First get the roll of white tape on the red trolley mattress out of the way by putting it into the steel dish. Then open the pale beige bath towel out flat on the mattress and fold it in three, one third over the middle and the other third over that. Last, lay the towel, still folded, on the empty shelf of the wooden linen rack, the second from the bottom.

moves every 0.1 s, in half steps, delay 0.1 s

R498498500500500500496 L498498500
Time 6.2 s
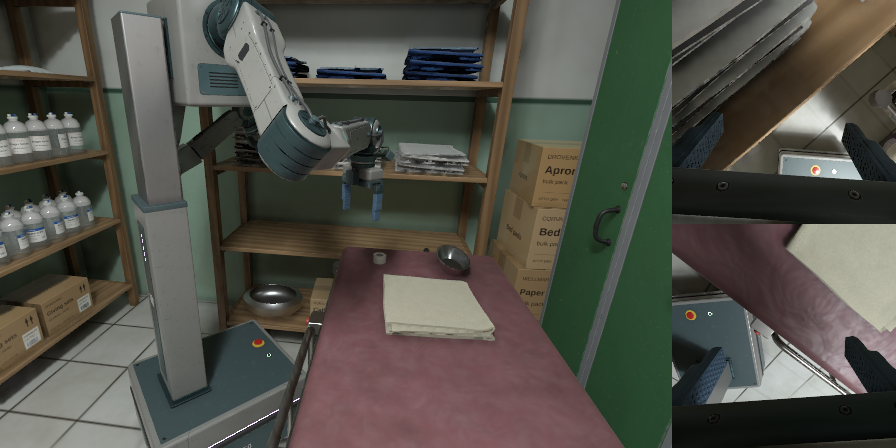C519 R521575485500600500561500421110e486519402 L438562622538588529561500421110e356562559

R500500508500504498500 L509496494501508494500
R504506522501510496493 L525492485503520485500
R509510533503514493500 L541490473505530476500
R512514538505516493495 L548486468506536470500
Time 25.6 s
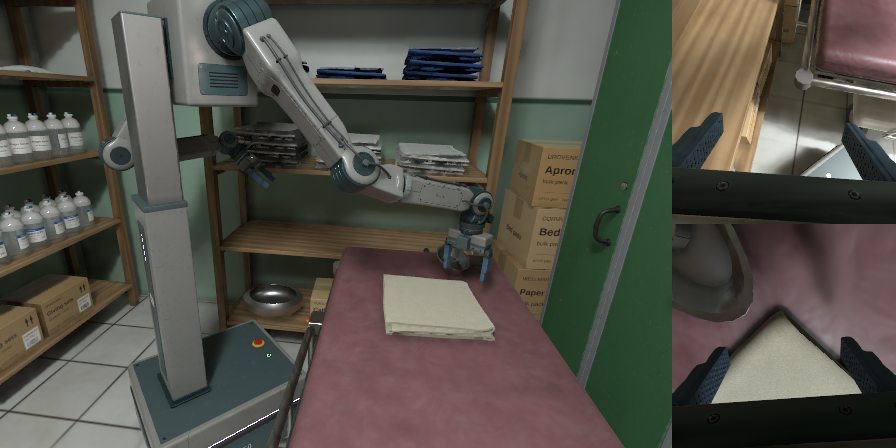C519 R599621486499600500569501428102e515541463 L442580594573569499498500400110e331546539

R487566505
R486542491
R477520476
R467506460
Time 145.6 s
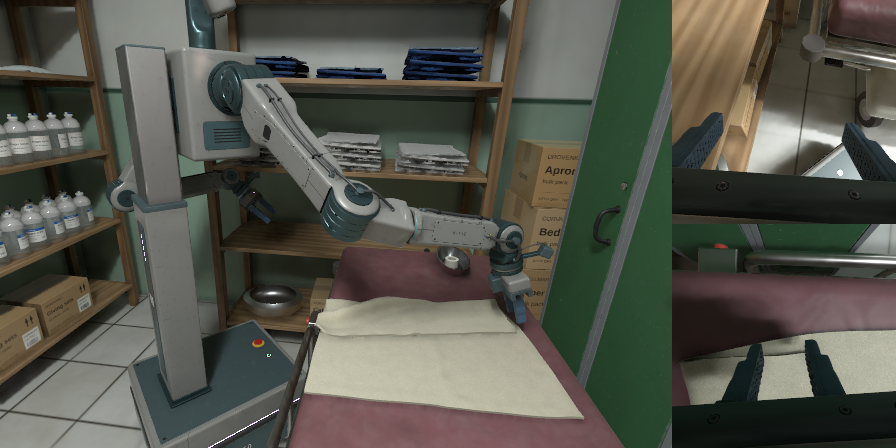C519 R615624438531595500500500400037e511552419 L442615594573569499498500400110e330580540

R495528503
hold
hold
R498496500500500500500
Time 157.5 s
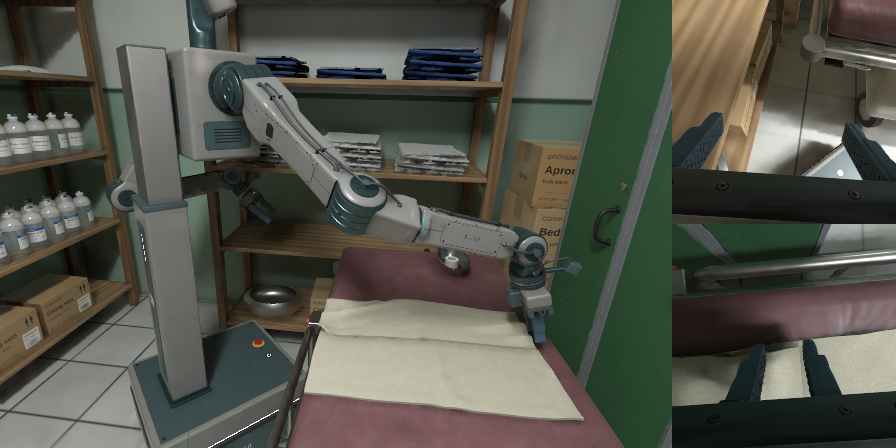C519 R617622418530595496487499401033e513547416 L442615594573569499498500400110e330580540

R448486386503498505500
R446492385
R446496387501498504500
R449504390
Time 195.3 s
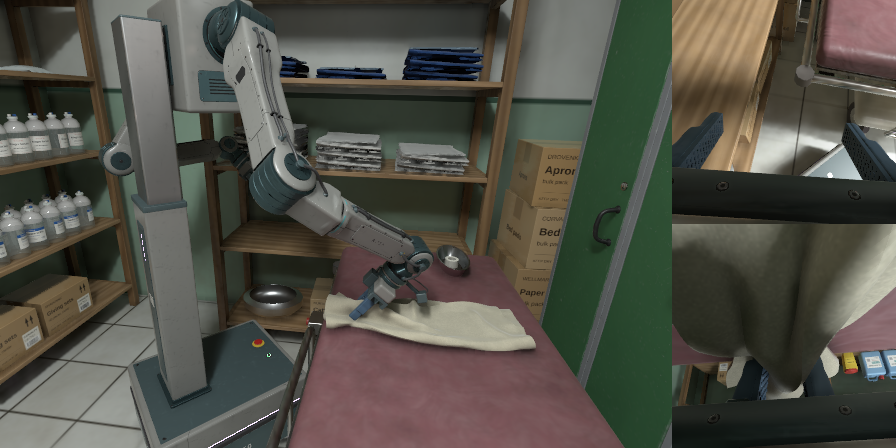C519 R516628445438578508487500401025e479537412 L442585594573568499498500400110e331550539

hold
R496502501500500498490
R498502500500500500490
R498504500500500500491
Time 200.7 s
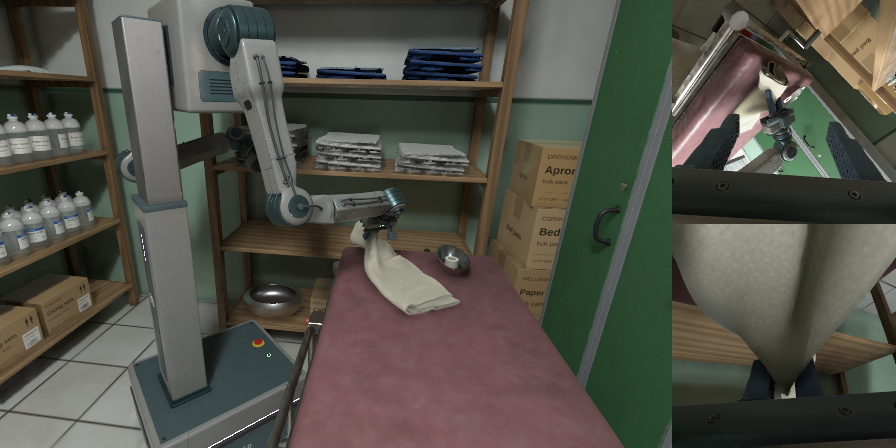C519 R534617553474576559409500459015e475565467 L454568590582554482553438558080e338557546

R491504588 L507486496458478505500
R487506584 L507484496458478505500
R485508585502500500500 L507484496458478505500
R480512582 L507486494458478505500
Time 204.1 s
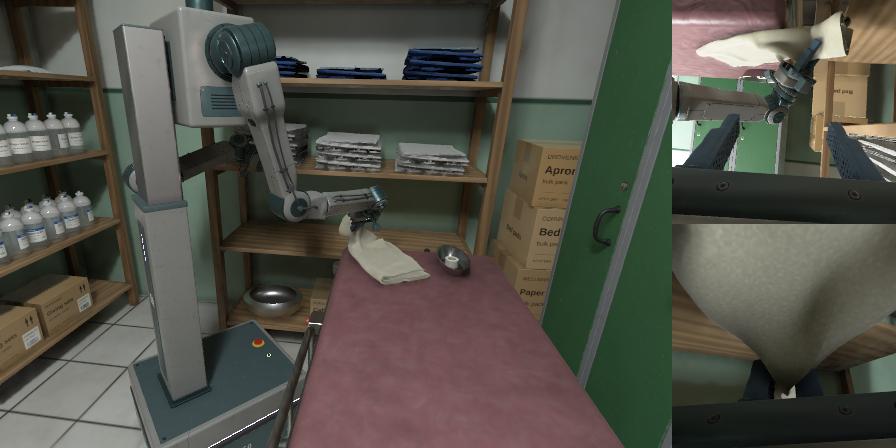C519 R524625592470576558411501454015e471574504 L458572588585547476527500596080e342569548

Re498552500 L500550498e502552500
Re500554502 L498554498e500554500
Re500554502 L498554498e500556500
Re503554504 L498556498e500556500
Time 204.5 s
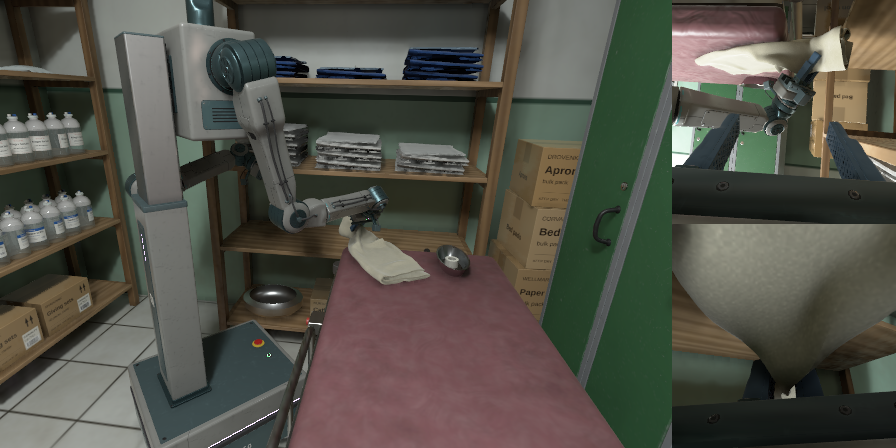C519 R524625592470576558411501454015e470583504 L458581588585547476527500596080e342577547

Re503554504 L498558500e500556500
Re503554505 L498558500e500556500
Re505554505 L498560500e500556500
Re506554507 L500558498e500556498
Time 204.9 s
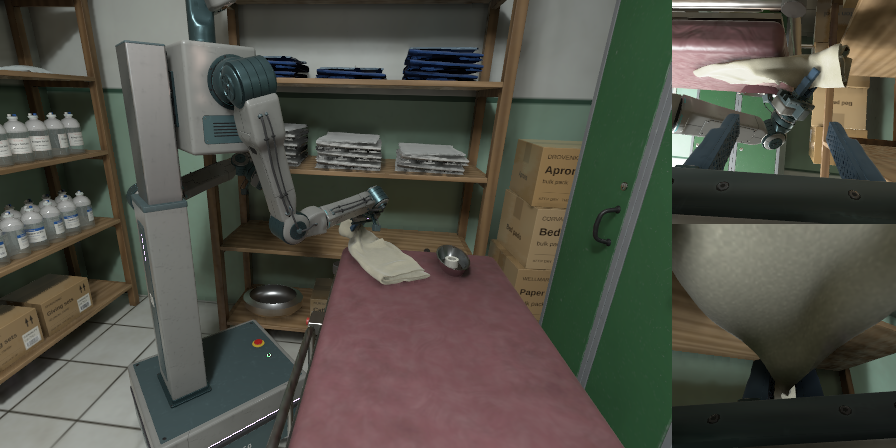C519 R524625592470576558411501454015e470592505 L458591588585547476527500596080e342586547

Re507552507 L500558498e502556498
Re508552509 L500554498e502556498
Re508552509 L498554498e500556500
Re510552508 L498554500e500556500
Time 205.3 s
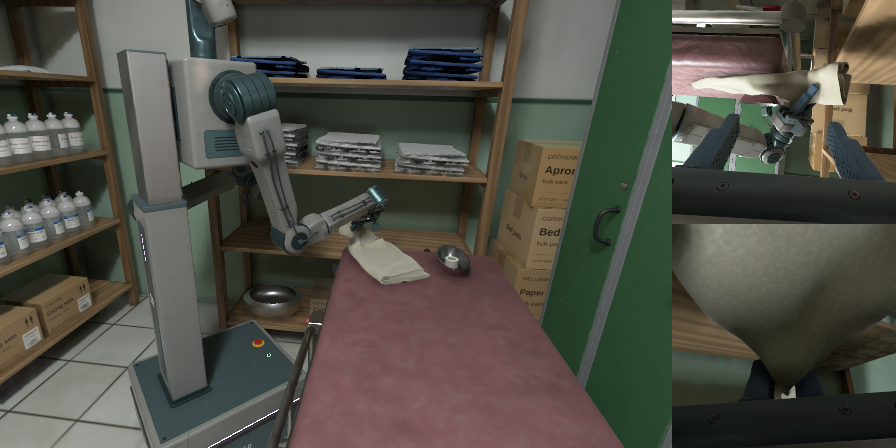C519 R524625592470576558411501454015e471600506 L458600588585547476527500596080e342595547

Re510550510 L498552500e500556500
Re512550510 L500550500e502556500
Re513548512 L500546498e504556499
Re513548512 L500544498e504556501
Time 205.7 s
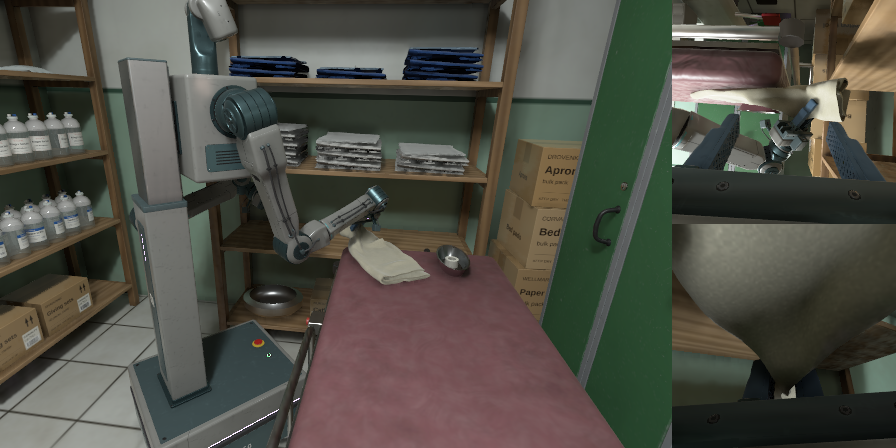C519 R524625592470575558411501454015e472609507 L458609588585547476527500596080e342604547

R500498498e513546512 L498540498e502554502
Re512540510 L498536500e502548502
Re510534510 L498532500e502540502
Re508526509 L500528498e502532500
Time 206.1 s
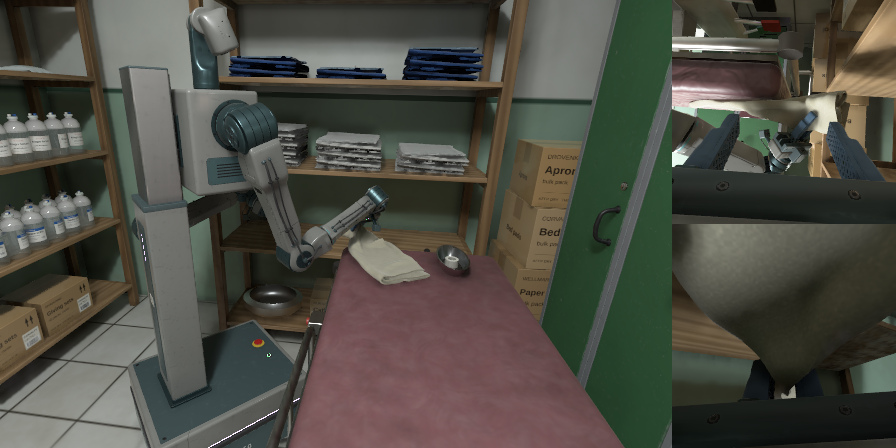C519 R524625592470575558411501454015e474616509 L458616588585547476527500596080e342613547

R498500498e507522507 L500524498e502526500
R498500498e505518505 L500520498e502520500
Re505512503 L498514498e500516500
L498510498e500510500
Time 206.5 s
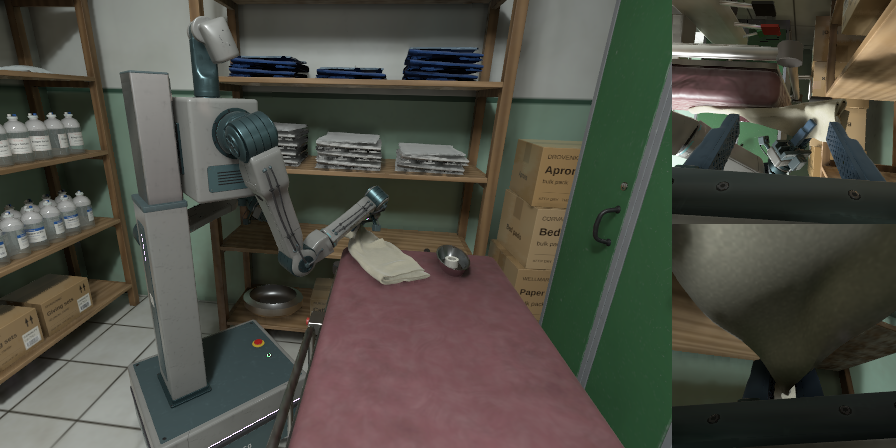C519 R524625592470575558411501454015e475620510 L458621588585547476527500596080e343618547

hold
hold
hold
L505500503500502500503
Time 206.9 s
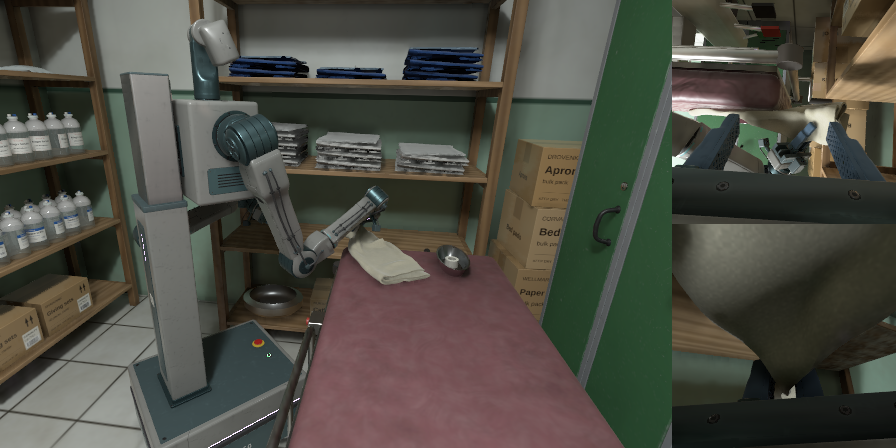C519 R524625592470575558411501454015e475622511 L458622588585547476527500596080e342619547

L531502522499514496500
L563506546496526493506
L587508566494538491500
L595508574494542489504
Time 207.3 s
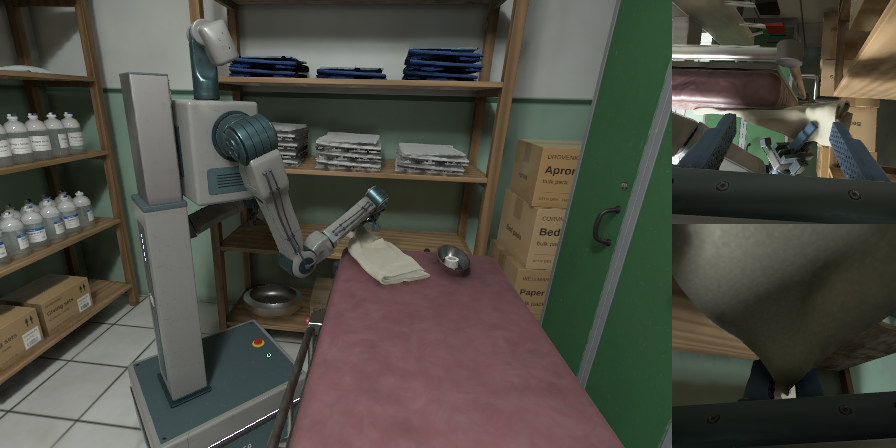C519 R524625592470575558411501454015e475622511 L464623592584545468535501594086e346622555

L597506576494544489500
L596506572496544489500
L598504568496544489500
L598504562496544491500
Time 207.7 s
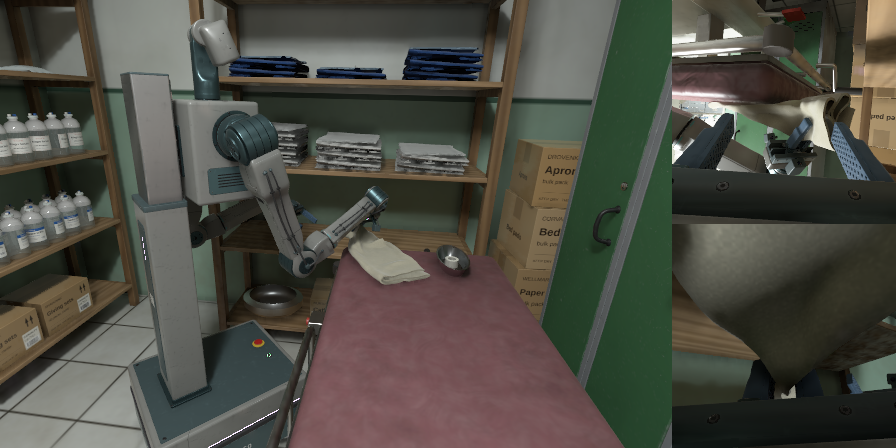C519 R524625592470576558411501454015e475622511 L480625605575538447557501582090e365628581

L600500551497544495500
L602498540497544496503
L604494532500544498500
L603494524500542500500
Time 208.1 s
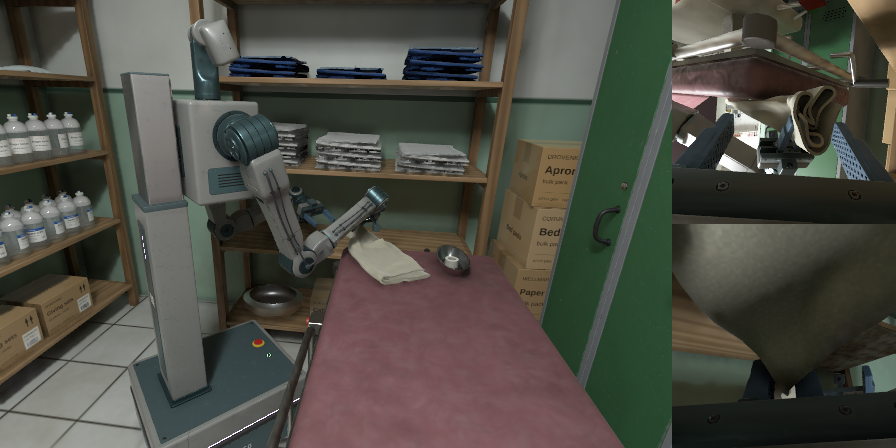C519 R524625592470576558411501454015e475622511 L497626613561534428576500565090e390626597

L592496510502536500500
L576496491502528500500
L557498468502516500500
L543500450
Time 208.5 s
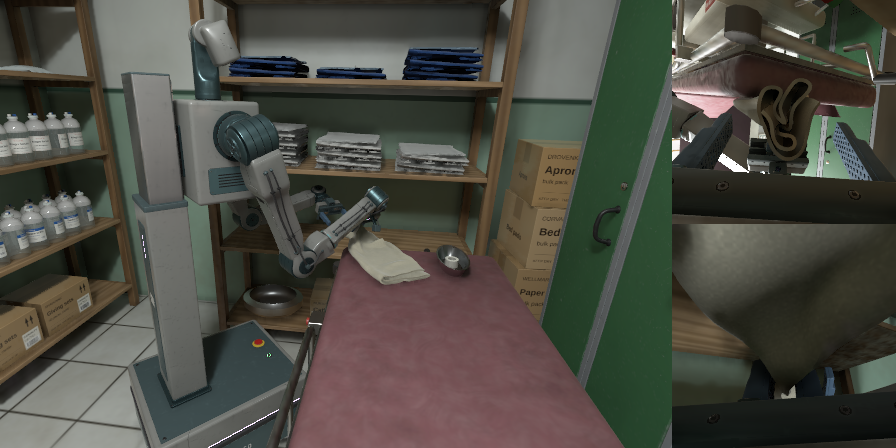C519 R524625592470576558411501454015e475622511 L512626615545534418588500548093e414618605

L537502439
L534502436
L531504434
L530504439
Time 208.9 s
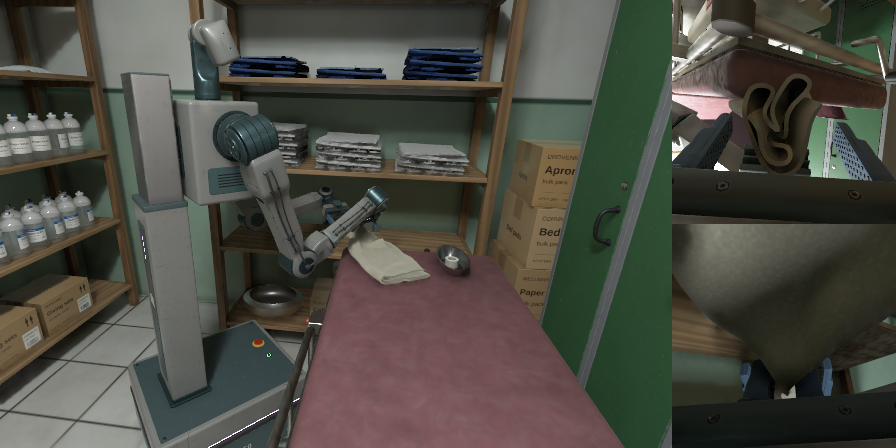C519 R524625592470575558411501454015e475622511 L518626605544534417588500547093e421617599

L521502455500500500500
L511498475
hold
hold
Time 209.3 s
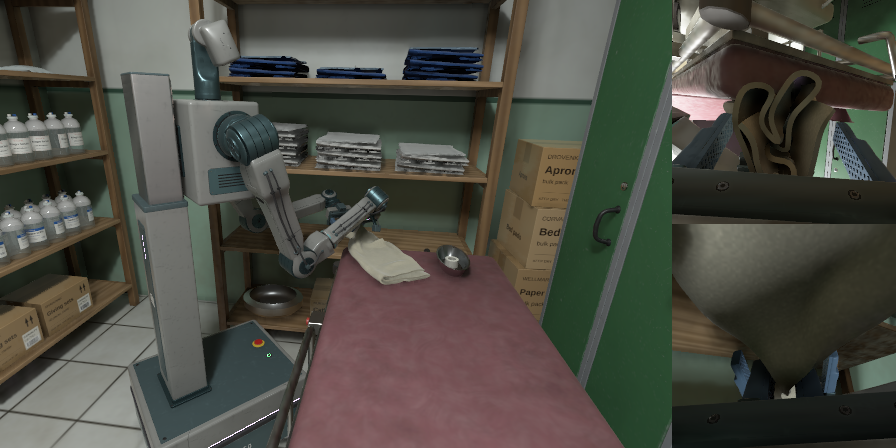C519 R524625592470575558411501454015e475622511 L522627598544534417588500547093e424617592

hold
L500496500500500500460
L500496500500500500460
L500498500500500500460
L498498498
hold
L498498498500500500460
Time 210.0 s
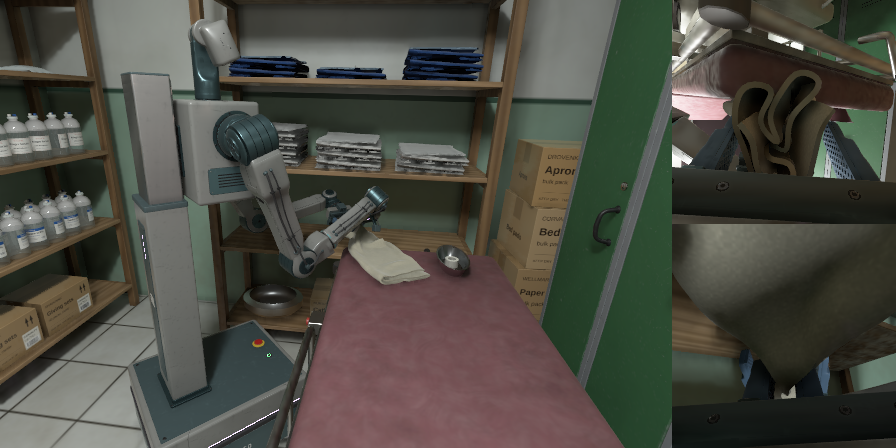C519 R524625592470575558411501454015e475622511 L522627598544534417588500547063e424617592

L498496500500500500460
L498498500500500500490
L498496500500500500490
L500498498500500500490
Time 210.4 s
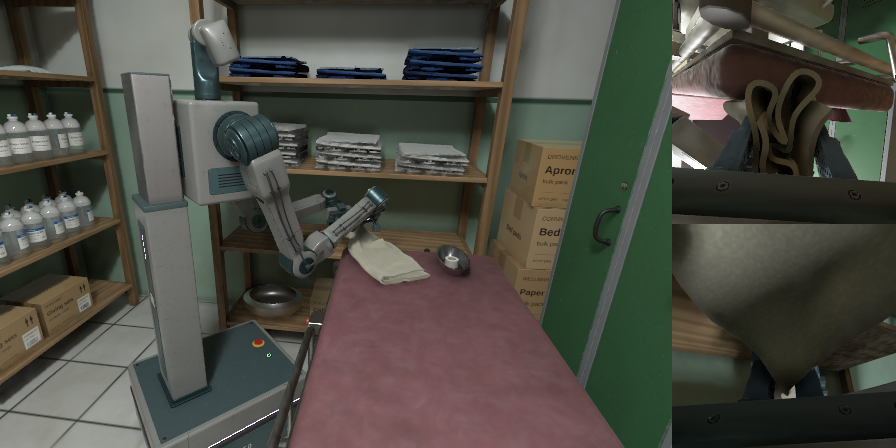C519 R524625592470575558411501454015e475622511 L522627598544534417588500547038e424617592

L500498498500500500490
L500498498500500500490
L498496500500500500490
L498496500500500500490
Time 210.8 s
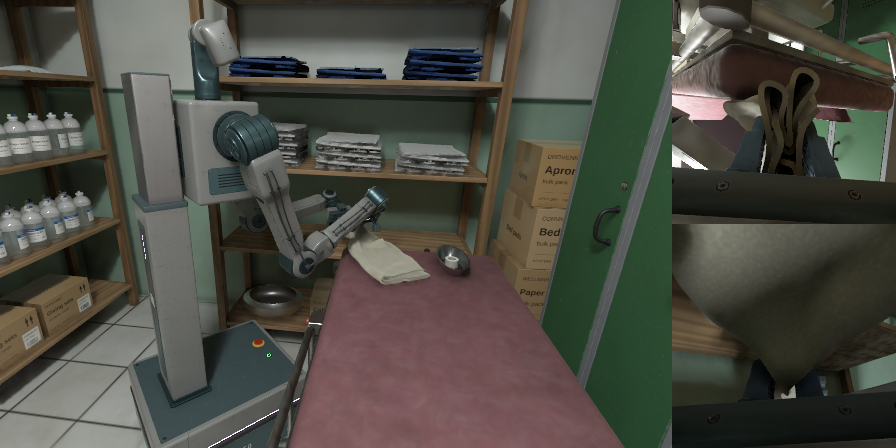C519 R524625592470575558411501454015e475622511 L522627598544534417588501547023e424617592

L498496500500500500490
L500498498500500500490
L500498498500500498490
L500498498500500498492
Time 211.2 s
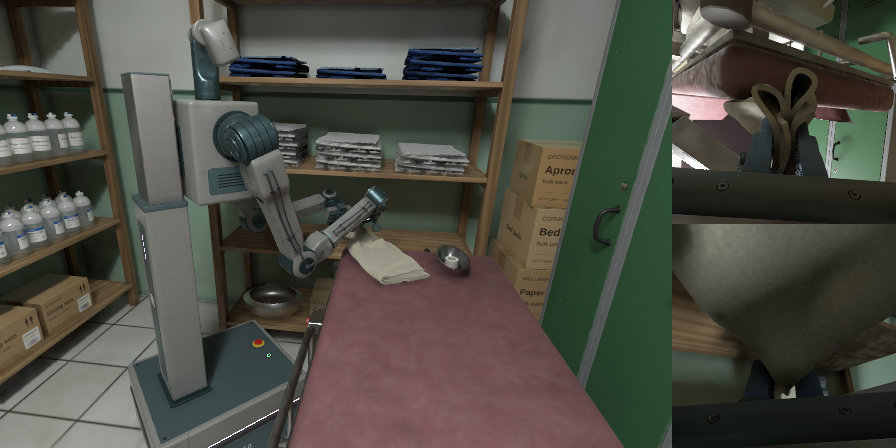C519 R524625592470575558411501454015e475622511 L522627598544534417588501547017e424617592

L500498500500500500492
L500498500500500500492
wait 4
R498498500500498500540
R498498500500498500540
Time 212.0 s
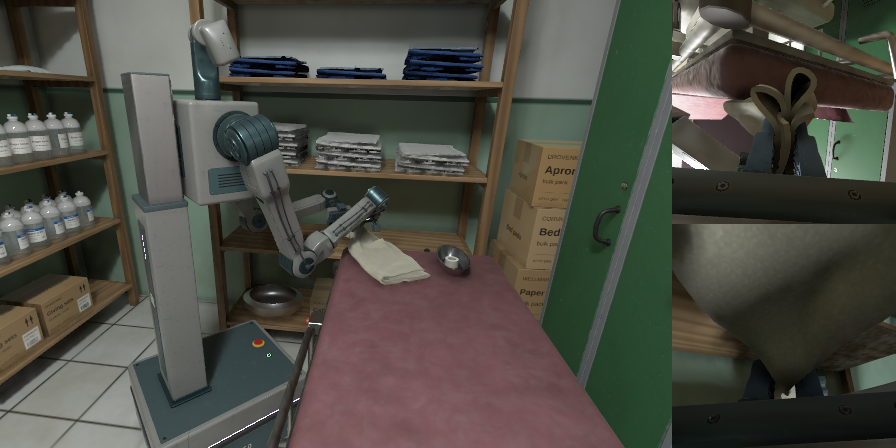C519 R525625592470575558411501454015e475622511 L522627598544534417589500547015e424617592

R498498500500498500540
R498498498500500500540 L498496498
R498496498500500500527
hold
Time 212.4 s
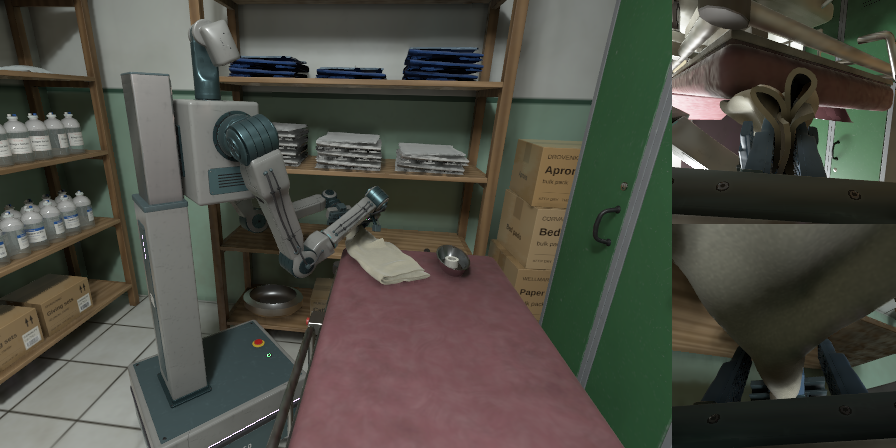C519 R524625592470576558412501453069e475622511 L522627598544534417588500547015e424617592

hold
hold
R508476498500500500519
R522438496500502500500
R548416504500504500503
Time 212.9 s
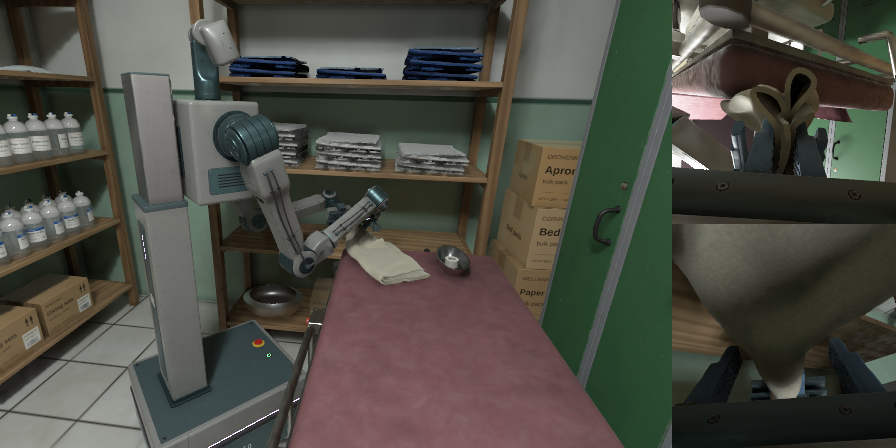C519 R524625592470575558412501453088e476621511 L522627598544534417588500547015e424617592

R576418521500510500500
R599436533498512500500
R611450534498514500500
R609464514496512499500
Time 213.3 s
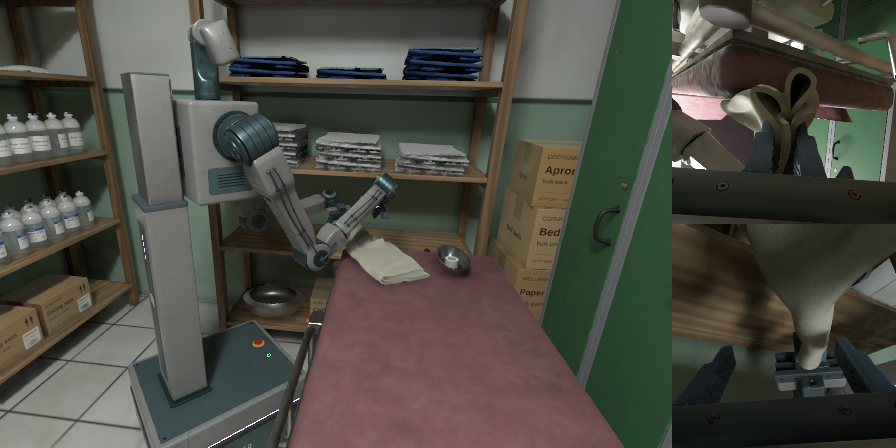C519 R535613595472576559410500457091e488616515 L522627598544534417588500547015e424617592

R599474484496510499500
R585486446495506497503
R574498411497502496500
R565506389495498497500
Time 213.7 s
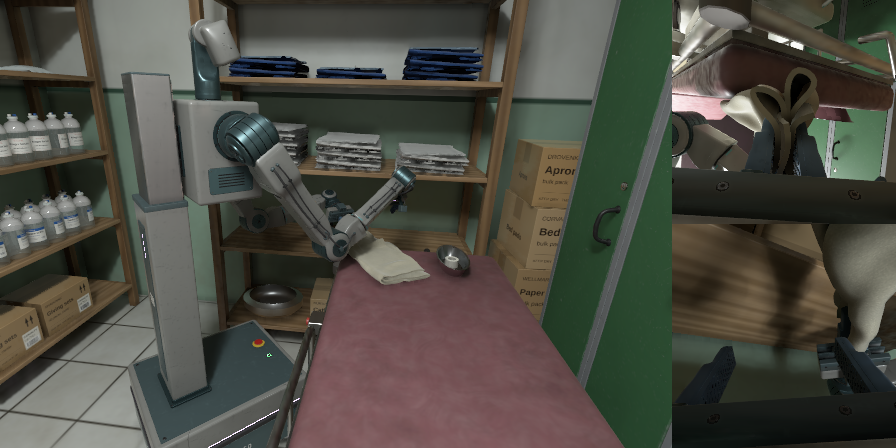C519 R552608594475577559407499462091e502609514 L522627598544534417588500547015e424617592

R560510373495496497500
R555510370495494497500
R548512368495494497500
R534512366
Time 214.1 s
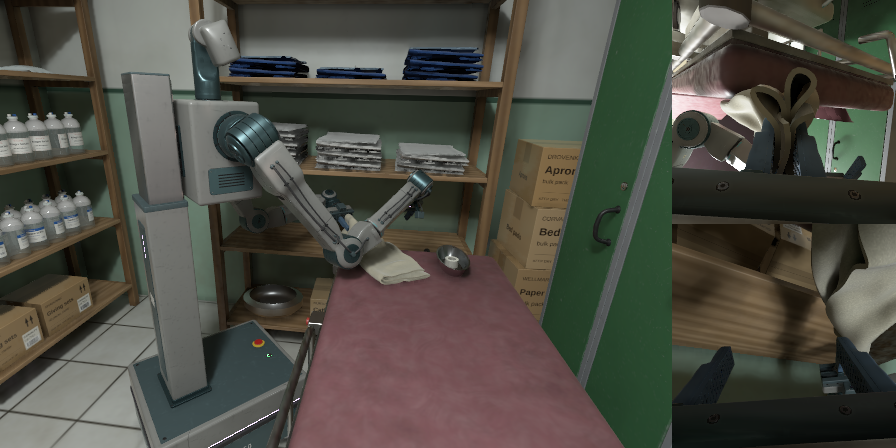C519 R563610575476579556408500460094e511608497 L522627598544534417588500547015e424617592

R519512365
R499512365498502500500
R483512367500506500500
R468512366500508500500
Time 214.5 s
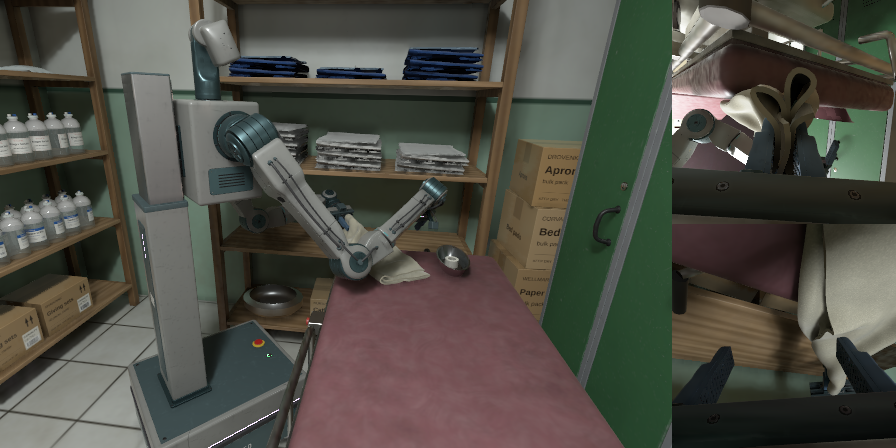C519 R567612553476580555409500459094e515607474 L522627598544534417588500547015e424617592

R460512365502508502500
R456510364502508502500
R454510365502508502500
R457516378502506502500
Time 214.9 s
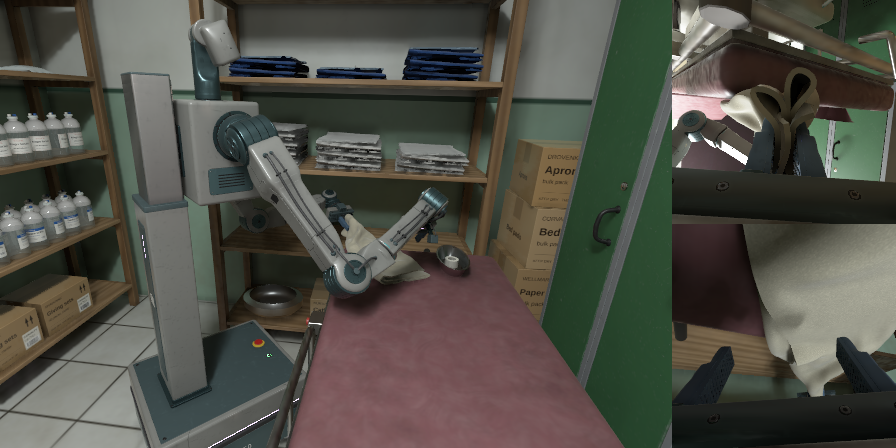C519 R562615531478580557407500464094e511601442 L522627598544534417588500547015e424617592

R465526397502506502500
R478540425
R490554449
R497552468
